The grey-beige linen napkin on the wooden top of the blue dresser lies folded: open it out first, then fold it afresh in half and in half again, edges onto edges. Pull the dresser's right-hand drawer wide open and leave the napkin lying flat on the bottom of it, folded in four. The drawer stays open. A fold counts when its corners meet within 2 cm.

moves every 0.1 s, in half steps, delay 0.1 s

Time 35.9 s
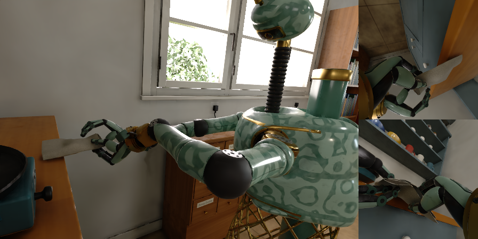C513 R436555394425537445452413507022t513520605i518554606m504556605e525555448 L447555381406487532509402485000t512472606i520459605m502460607e523539323

Rt500506500i500493500m500494500
Rt500506500i500493500m500494500
Rt500506500i500492499m500494500
Rt500506500i500492498m500494500
Rt500506500i500493498m500494500
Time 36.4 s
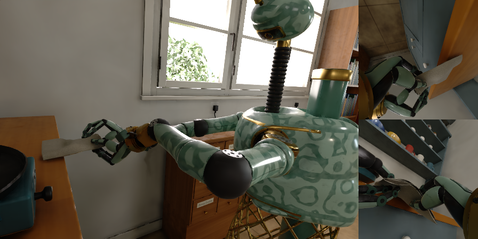C513 R436555394425537445452413507005t513528605i518544606m504547606e525555448 L447555381406487532509402485000t512472606i520459605m502460607e523539323

Rt500507499m500494499
Rt500508499m500494499
Rt500507498m500498499
Rt501515495i498491496m500496497
Rt502522492i498486494m501493496
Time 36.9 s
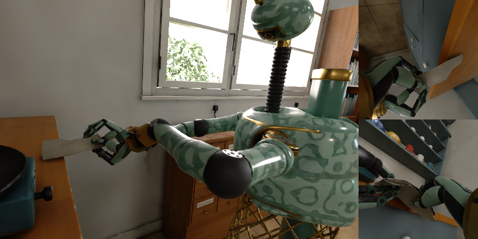C513 R436555394425537445452413507002t513529606i519543606m503543606e525555448 L447555381406487532509402485000t512472606i520459605m502460607e523539323

Rt502525490i497483492m501492495
Rm501492496
Rm500492496
hold
Rt502524490
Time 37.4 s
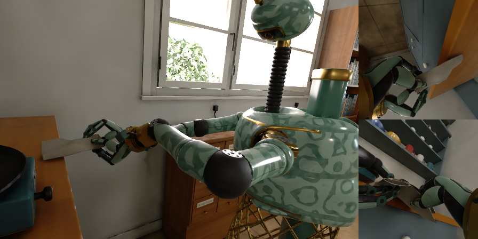C513 R436555394425537445452413507000t513530606i519543606m504543606e525555448 L447555381406487532509402485000t512472606i520459605m502460607e523539323

Ri497484493
hold
hold
hold
hold
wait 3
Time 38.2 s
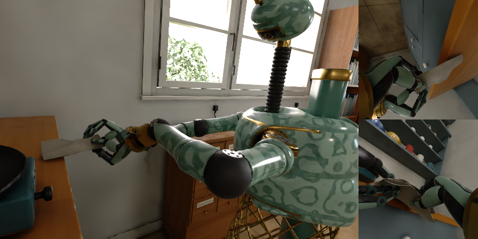C513 R436555394425537445452413507000t512530606i517543606m504543606e525555448 L447555381406487532509401485000t512472606i520459605m502460607e523539323

hold
hold
hold
hold
hold
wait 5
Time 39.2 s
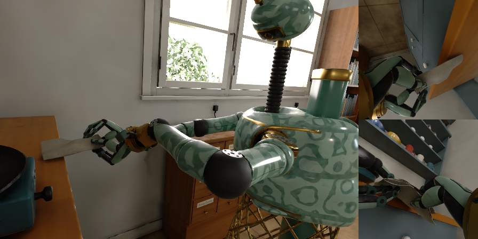C513 R436555394425537445452413507000t512530606i517542606m504543606e525555448 L447555381406487532509401485000t512472606i520459605m502460607e523539323

hold
hold
Lt502480492i497509496m502504496
Lt501497498i499493501m501490500
Lt501514499i499476502m501476500
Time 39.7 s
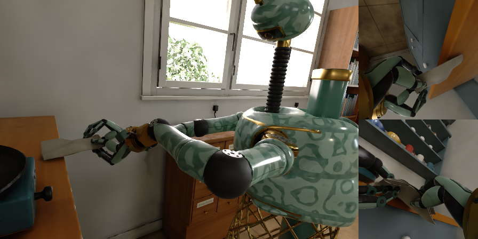C513 R436555394425537445452413507000t512530606i517542606m504543606e525555448 L447555381406487532509402485000t512471606i519458605m502459606e523539323

Lt501520499i500474500m500478500
Lt500521500i499477499m501484499
Lt500511500i499489498m501489499
Li499497499m501494499
hold
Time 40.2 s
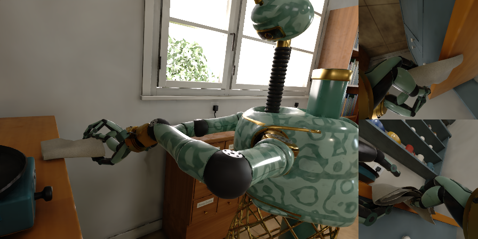C513 R436555394425537445452413507000t512530606i517542605m504543606e525555448 L447555381406487532509402485045t513490605i518431605m503434606e523539323

hold
hold
L506500501
L512500499
L525502494
L536504490
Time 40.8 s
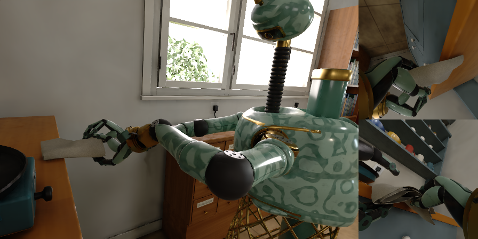C513 R436555394425537445452413507000t512530606i517542605m504543606e525555448 L448555381406487532509402485046t513491605i517431605m503431605e523539323

L551504482
L566506471
L578508461
L581508454
L557506467
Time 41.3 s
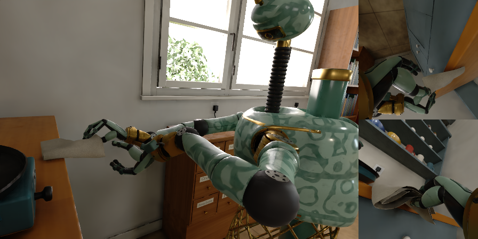C513 R437555394425537445452413507000t512530606i517542605m504543606e525555448 L465557372406486532509402485046t513491605i517431605m503431605e536542314

L525502490
hold
hold
L502500501
hold
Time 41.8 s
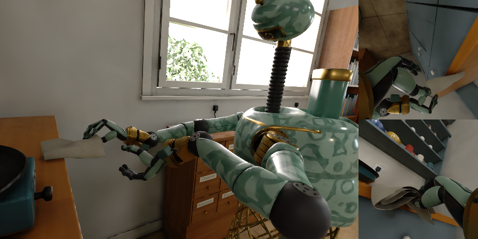C513 R436555394425537445451413507000t512530606i517542605m504543606e525555448 L470558370406487532509401485046t513491605i517431605m503431605e544544310

hold
hold
hold
hold
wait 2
R507492503 L504494502
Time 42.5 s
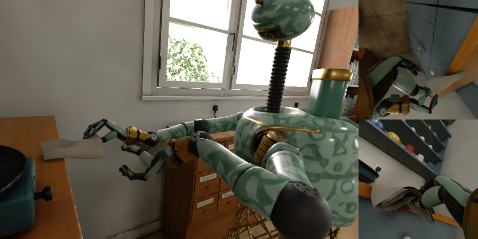C513 R437555394425537445452413507000t512530606i517542605m504543606e525555448 L470558369406487532509402485046t513491605i517431605m503431605e544544310

R507482503e503490495 L502484501e497484501
R508472502e503478495 L501474503e497472501
R510464502e502468496 L504466502e497464501
R507456503e500460496 L504456502e497460501
R507448503e499454497 L504448502e497458501
